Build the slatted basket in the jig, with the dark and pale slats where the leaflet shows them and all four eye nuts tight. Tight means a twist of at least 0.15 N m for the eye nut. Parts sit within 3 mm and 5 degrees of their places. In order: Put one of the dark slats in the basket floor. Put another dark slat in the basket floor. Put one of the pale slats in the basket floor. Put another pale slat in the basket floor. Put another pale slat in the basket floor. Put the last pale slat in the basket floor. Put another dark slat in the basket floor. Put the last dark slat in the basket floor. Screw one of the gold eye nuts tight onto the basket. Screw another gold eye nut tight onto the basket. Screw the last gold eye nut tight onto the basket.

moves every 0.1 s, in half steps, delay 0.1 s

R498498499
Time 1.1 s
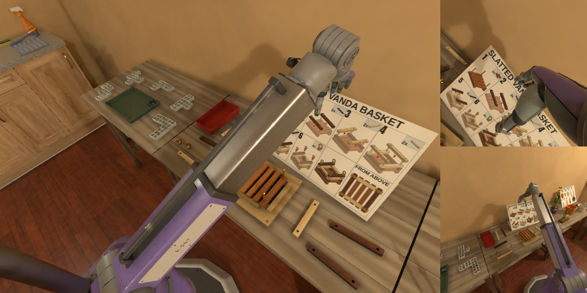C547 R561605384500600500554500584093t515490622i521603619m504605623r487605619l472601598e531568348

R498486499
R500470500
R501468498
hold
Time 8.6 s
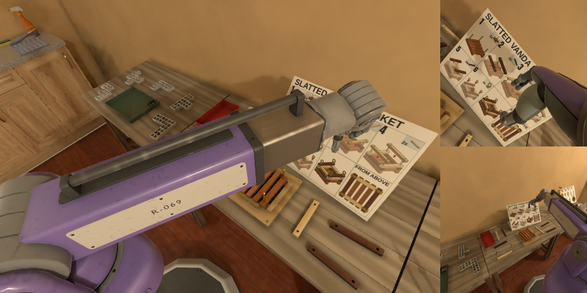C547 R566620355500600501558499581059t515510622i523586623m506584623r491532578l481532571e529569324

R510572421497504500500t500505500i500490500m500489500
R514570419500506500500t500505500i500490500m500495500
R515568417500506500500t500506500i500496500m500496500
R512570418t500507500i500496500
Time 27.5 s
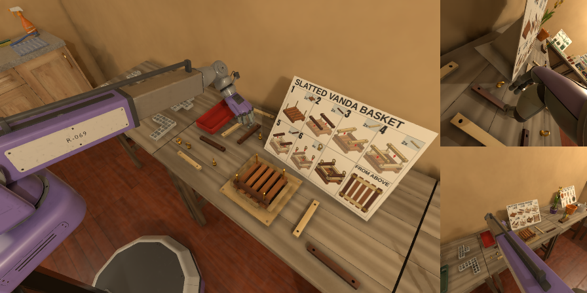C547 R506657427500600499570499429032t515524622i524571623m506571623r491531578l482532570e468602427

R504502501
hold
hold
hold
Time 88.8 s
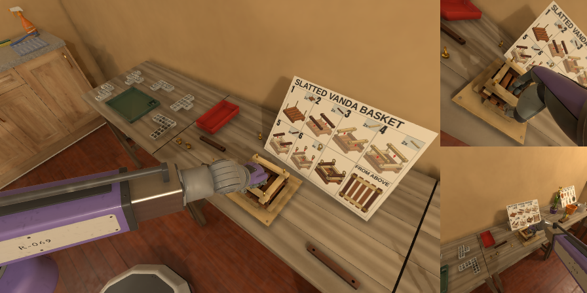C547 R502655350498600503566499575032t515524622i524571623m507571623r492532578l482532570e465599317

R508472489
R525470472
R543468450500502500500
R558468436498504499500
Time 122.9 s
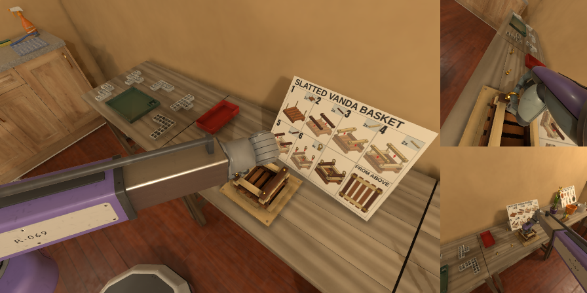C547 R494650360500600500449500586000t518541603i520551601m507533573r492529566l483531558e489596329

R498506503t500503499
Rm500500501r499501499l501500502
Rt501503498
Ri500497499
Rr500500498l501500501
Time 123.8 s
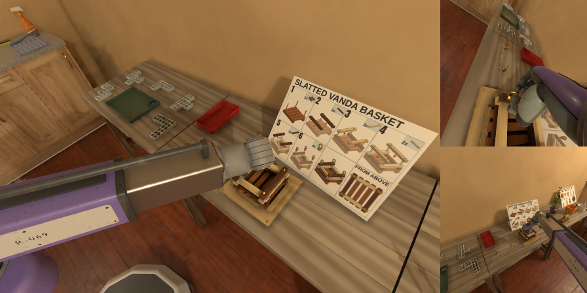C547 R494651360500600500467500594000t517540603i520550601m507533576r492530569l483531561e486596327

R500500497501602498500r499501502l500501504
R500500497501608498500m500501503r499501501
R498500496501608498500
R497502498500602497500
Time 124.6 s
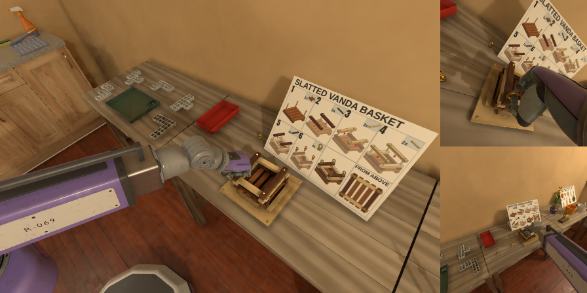C547 R494651358499600501590501543000t516540603i520550601m507534581r491531573l482531565e451595329

R496502502497602498500t502505498
R498502503497608498500
R499502502498608499500t503506498i501497498m500500499r500499498l501500500
R499502502498608499500t503506497i501496497
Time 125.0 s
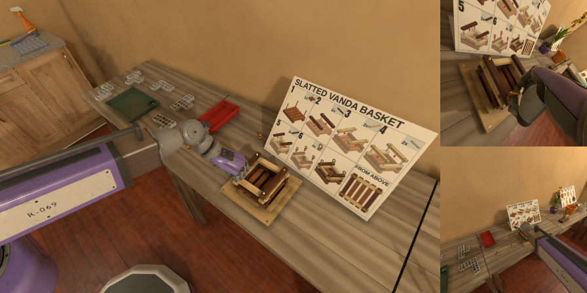C547 R493651358499600501592501461000t515541602i520550601m507535581r491530573l482531565e447595349

R499502502497608500500t503507497m500499498r500499497l501500499
R500500503497600500500i500495497
R500500503497584500500t503507497i500495497m500499498
R502498501497526500500t502501500i499499498m499500500r500500499l501500501
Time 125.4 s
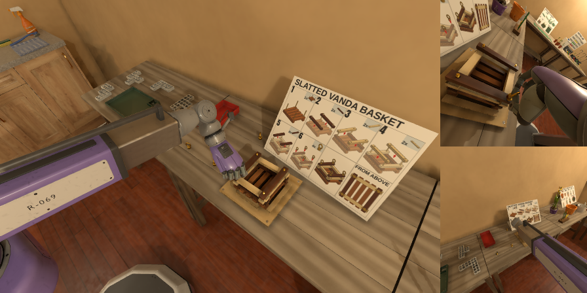C547 R492651359500600501550501413000t515543601i521550601m507534579r492530572l483531564e455596362

R503498500499458502500t502492502i499509502m499501504r500501503l500500503
R502500497499410502500t502482503i497519504m499503507r500502506l500500505
R502500497500390500500t501482503m500503507r500501504
R501500498501382498500t502483502i498514502m500501503r500501503
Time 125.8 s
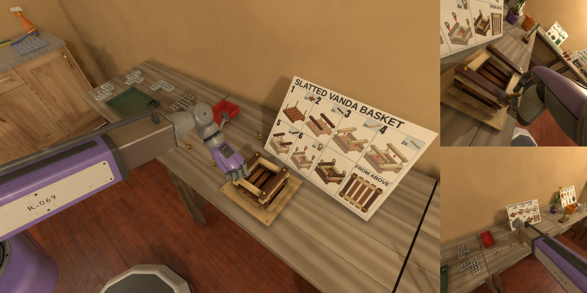C547 R493651359499600500577501436001t516533603i519563604m506535584r492531576l482531567e453596359

R501498498501380498500t500493501m500501502l500501502
R503498500501388498500t501498500m500500502
R503498500503398500500
R502498501503404500500l500501502
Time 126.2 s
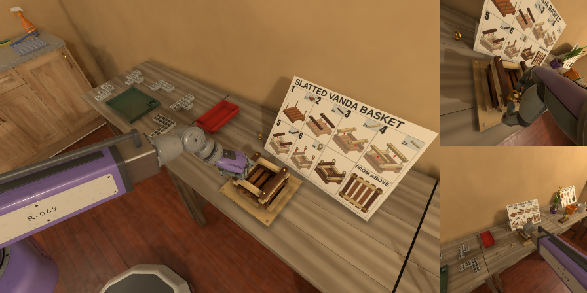C547 R493651359499600499597501523016t517523604i517572605m506536586r492532578l482532569e447595336

R502498501503406500500
R503498500503404500500t500501500i500499500
R503498500504396501500t500504500i500496500
R503498502503386502500t500505500i500495500
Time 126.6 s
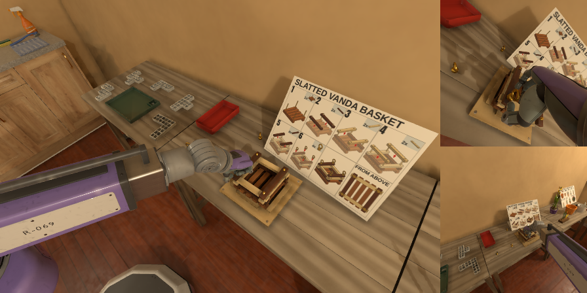C547 R493651359500600498558501581014t517524604i517571605m506536587r492532578l482532570e458595324

R502498504503380502500i500495500
R501498506503380502500t500503500i501495500
R499498504503380502500i501495500
R499498504502380504500t500498500i501495499
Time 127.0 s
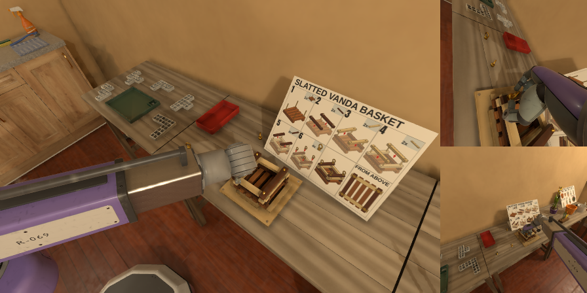C547 R494651360501600499485501599008t517528604i518566605m506536587r492532578l482532570e475596323

R499498502500388503500t500497500i501495499
R499498502500402503500t500497500i501495499
R499498502499438504500t500502499i500499499
R499498502498474503500t501509498i501495497m500500498r500499497l501500498
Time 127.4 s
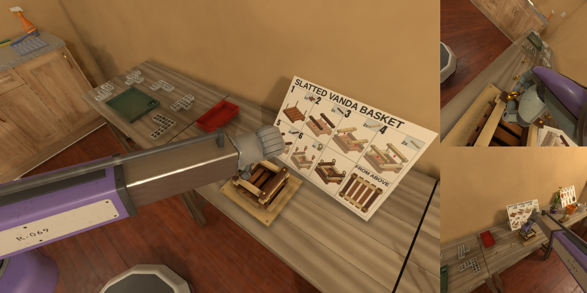C547 R494651361501600501422500562007t517526604i519560604m506536587r492532578l482532570e493596334

R498498499499494502500t501515495i502489493m500498496r500499496l501499496
Rt502519491i503484489m500498496r500499496l502499496
Rt501516492i502487491m500498496r500499496l502499496
R500498500500502500500t499496504i499508505m500502503r499500503l500501503
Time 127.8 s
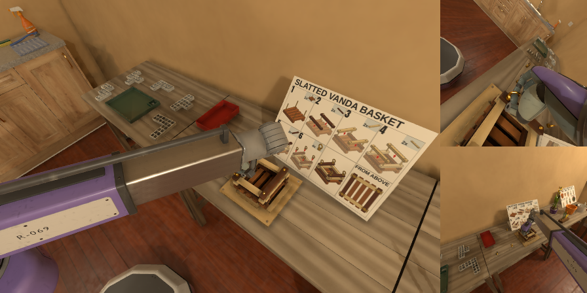C547 R494651361500600500418500558000t518540600i521550598m506534583r492531575l483531566e496597337

R501498498500530500500t499498503i498507505r499501503l500501503
R502498497500566500500
R501498496500596500500i499505504r500500501l500501502
R502500497500612500500i499505504l500501502
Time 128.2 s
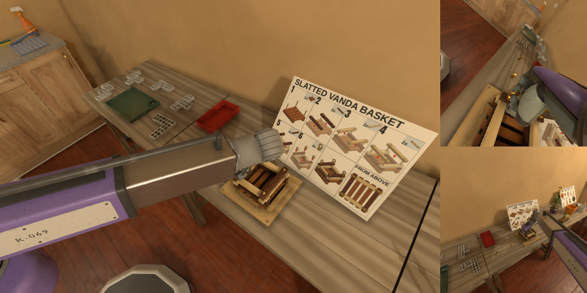C547 R494651360500600500449500586000t517538603i520555601m506536586r491531578l482532569e488596329

R501502496500618500500t501500501
R501502496500622500500i498506504
R501502496501622498500t501500502l500500501
R500502497500620497500i498507505
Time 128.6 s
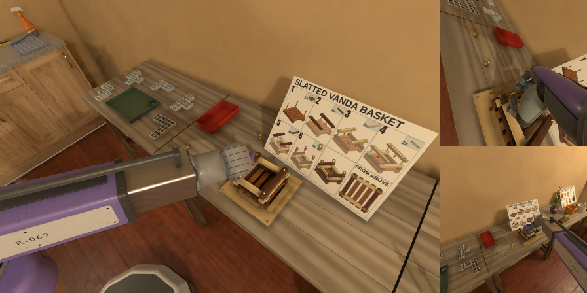C547 R494651359499600499522501598000t517538603i520555602m506536586r491531579l482532570e472595323

R500502497500612497500t502500502r500500499
R501502498501604498500i498507505
R501502498500598497500t501501500i498507505
R497500500500596497500t501502499i500501501
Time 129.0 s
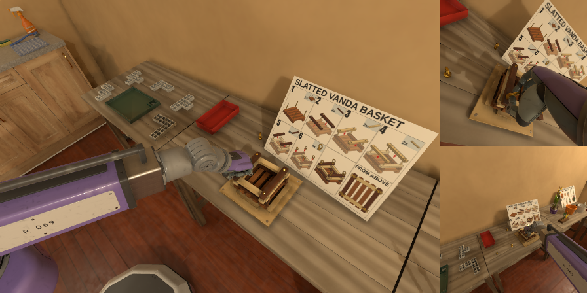C547 R494651358499600500586501552000t518537606i518561606m506536586r491531579l482532570e453595327

R496500502498596499500i500500499
R496500502498604499500t501505497i501495496r500500498l501500500
R498498503498614499500t501508495i502492494m500498496r500499496l501500497
R498498503497620498500t502512493i503489493l501499496
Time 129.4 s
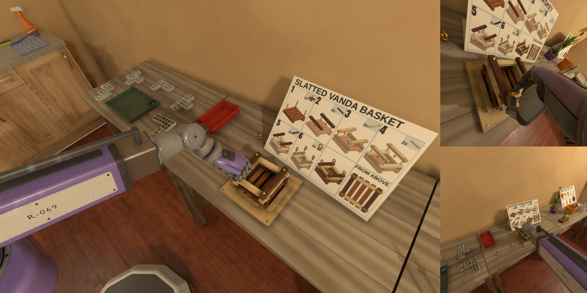C547 R493651358499600501598501480000t517536605i518561605m506536586r491531578l482532570e446595342

R499498502496618499500t503516489i503487492m500498496r500499496l501499496
R499496502497610500500t502513492i501491495m500498496r500499496l502499496
R500496500497596500500t500497500i498506504m500501503r500501503l500501502
R500498497497534500500t501492501i498511505m500501503r500501503l499502504
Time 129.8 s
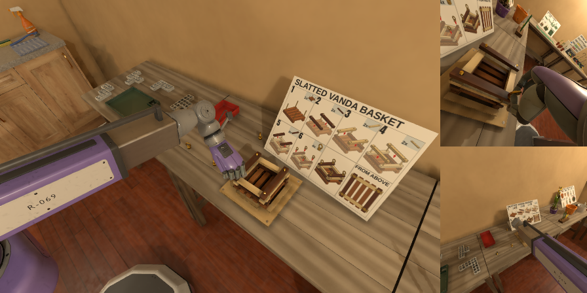C547 R492651359500600501546501411000t517541604i520553601m507534581r491530574l483531565e458596365

R501498496499460502500t501487499i497516505
R502498494499412502500t501486499i498515503m500501503r500500501
R502498494500390500500t499489500i499510501r500500501l500500501
R502498497501382498500l500500501
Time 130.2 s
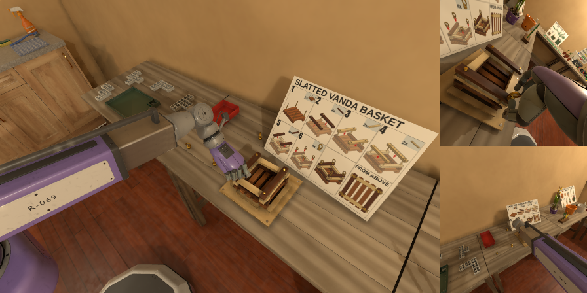C547 R493651358499600500583501445013t518525603i517571606m507535586r491531578l482533569e450595354

R502498497501380498500t499498501m500501501l500500502
R502498497501388498500i500500499
R503496500503398500500
R503496500503404500500
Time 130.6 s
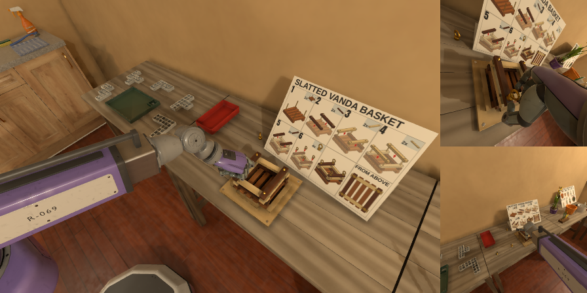C547 R493651358499600499599501514016t517523604i517573605m507536587r491531578l482533570e446595339

R504498501504404498500
R504498501503402500500t500501499i500499500
R504498501503396500500t501505499i500496500
R502498504503388502500t501505500i500495500
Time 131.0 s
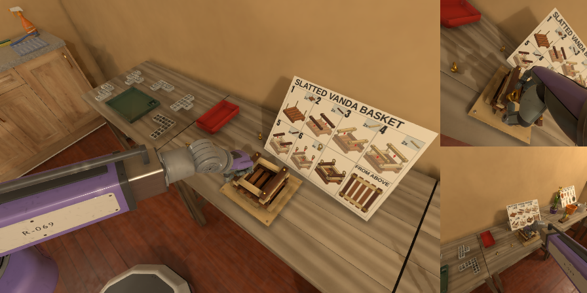C547 R494651358500600498558501581014t517524604i517571605m507536587r491531578l482533570e459595324

R501498506503380502500i501495500
R501498506503378502500t500502500i501495500
R499500504503378502500t500497500i501495500
R499500502502380504500i500495500
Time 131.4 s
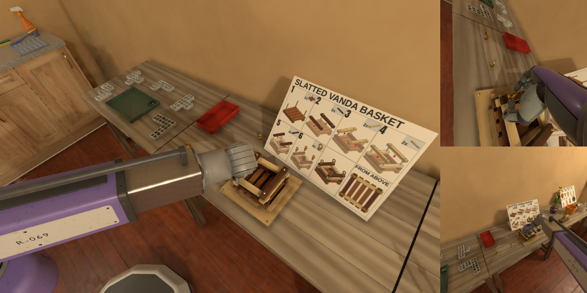C547 R494651360501600500475501597008t518527604i518565605m507536587r491531578l482533570e481596325

R499498502500388503500i500495499
R499496502500402503500i501495499
R499496502500436503500t500504499i501497498m500500499r500500499l501500500
Rt500501500i500499500m499500500
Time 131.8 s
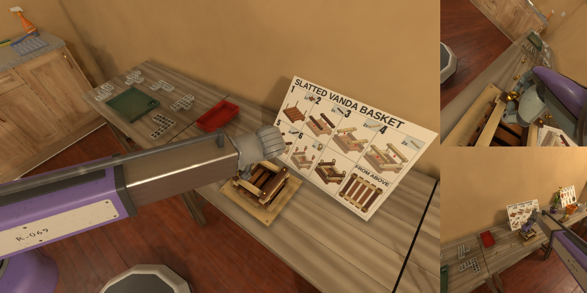C547 R494651360501600501420500559007t518525604i519559604m507536587r491531578l482533570e495596336

R500498500499494502500t500503500i500499500l500500501
Rt500505500i500499500m500500501l500500501
hold
R498498499499502502500t500505500
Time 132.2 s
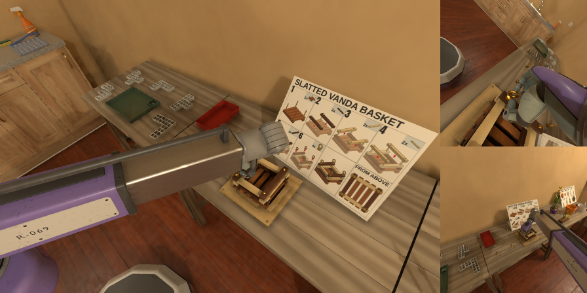C547 R494651360500600501418500557002t517530604i519558604m506536587r491531578l482532570e496596337

R498498499500528500500t500505500
R500498497500562500500t500505500
R501498496500592500500t500505500
R501498496500610500500t501503498i501495498m500500499r500500499l501500500
